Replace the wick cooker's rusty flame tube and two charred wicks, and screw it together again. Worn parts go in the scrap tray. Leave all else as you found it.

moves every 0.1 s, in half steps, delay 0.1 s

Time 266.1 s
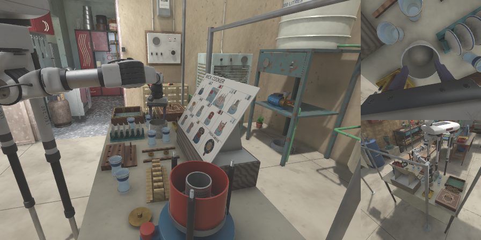C520 R471590500500600500400500506066e460516411

R503524503
R503542503
R503550501500500500523
R500536500
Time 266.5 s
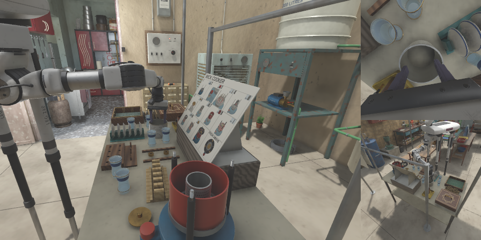C520 R472596500500600500400500506066e460519412

hold
R498502501
R500502500
hold
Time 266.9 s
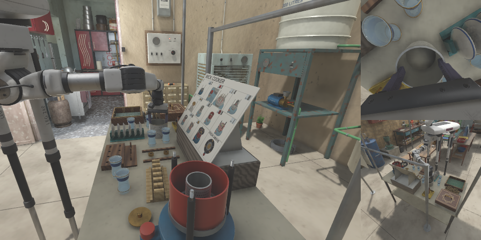C520 R472600500500600500400500506085e460521413

hold
R498490501
R498476501
R500464500
R500464500
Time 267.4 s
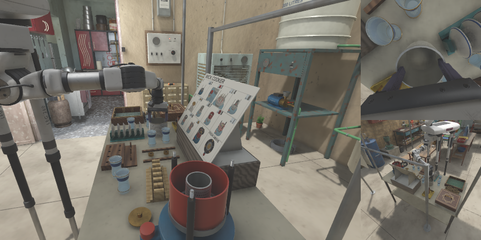C520 R471595500500600500400500506085e460519412

R500478500
hold
R500498500
hold
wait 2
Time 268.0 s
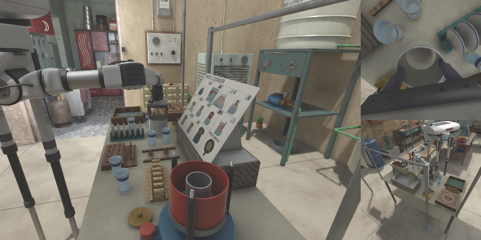C520 R471593500500600500400500506085e460517412

R499474496
R495444493
R495416487502502499500
R495400481
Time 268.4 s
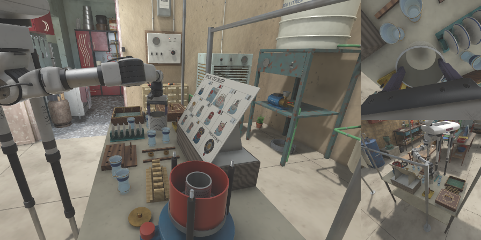C520 R471585499500600500400500507085e460514411

R497394469500504500500
R500396460498506501500
R505402449498506501500
R510408441500506500500
